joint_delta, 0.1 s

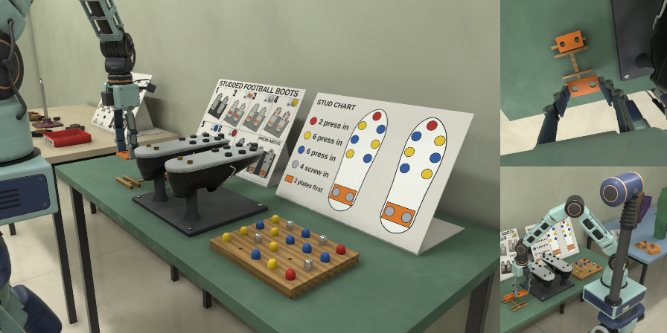R joints -44 38 0 102 0 39 42, 392 350 98, 1 0 -100, 4 -100 0, 67. Torso joints 380. Base. Camera -37 -772 404, 58 76 -30, 79 -61 0

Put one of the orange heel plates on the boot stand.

R522433500529500543479490 B500500500
